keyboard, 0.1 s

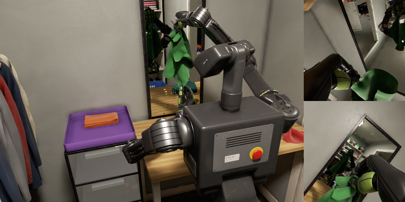R 118 137 1201, -21 71 67, -21 -71 68, 0, tips 16 44 123, 21 58 126, 4 55 125, -13 51 122, -27 52 109. L 138 454 1216, -11 -92 39, -60 -25 -76, 0, tips 13 -44 125, 21 -51 126, 2 -48 125, -12 -47 122, -28 -49 110. Base. Camera 1580, -2 40 92, 100 6 0

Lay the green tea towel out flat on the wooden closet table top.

R> d2 f2 w2 L> a2 s2 l2
